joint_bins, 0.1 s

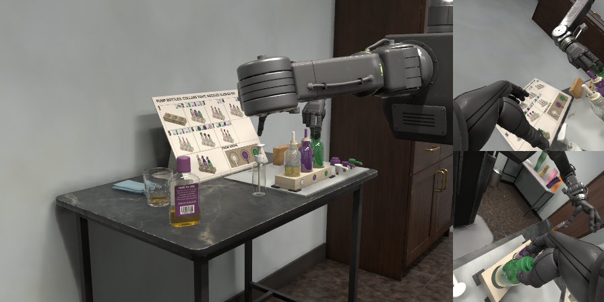R joints 99 50 -107 104 127 -60 -68, 441 -127 151, 0 -1 -100, -33 95 -1, 26, tips 13 20 105, 20 57 105, 5 60 105, -8 36 49, -18 34 45. L joints 80 76 -94 134 6 -17 75, 476 136 220, 47 -43 -77, -57 51 -64, 80, tips 13 7 104, 18 -86 105, 3 -85 106, -11 -86 103, -24 -86 87. Torso joints 652. Base. Camera -310 1153 397, 65 -73 -20, -75 -66 -1

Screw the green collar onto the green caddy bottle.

128 128 128 128 128 128 128 33 128 128 128 128 128 128 128 128 128 128 128 127 128 128 127 128 128 128 128 128 128 128 253 128 128 128 128 128 128 128 128 128 128 128 128 128 128 128 128 128 128 128
